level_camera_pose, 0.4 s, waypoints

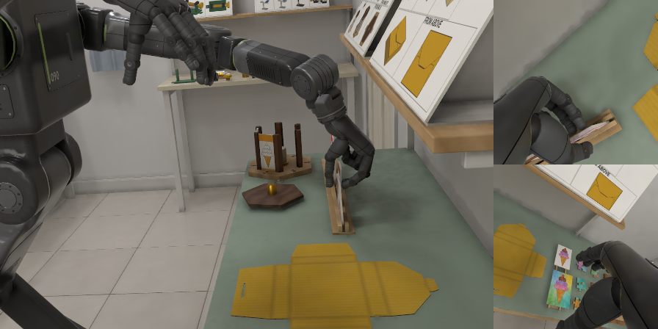R -111 97 698, 0 100 0, 94 0 -33, 96, tips 15 -12 123, 21 106 124, 4 106 125, -13 107 122, -28 104 102. L 164 385 999, -26 97 2, -96 -26 8, 14, tips 15 -16 124, 20 -45 119, 4 -47 118, -9 -38 59, -21 -38 54. Camera 1259, -3 31 95, 100 9 0
R472524425500600500594500467096t500500500i500500500m500500500r500500500l500500500 L541596500474597502404474508014t500500500i500500500m500500500r500500500l500500500

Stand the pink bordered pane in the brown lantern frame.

R472524424 L541596500474597502404474508007t500490502l500500501
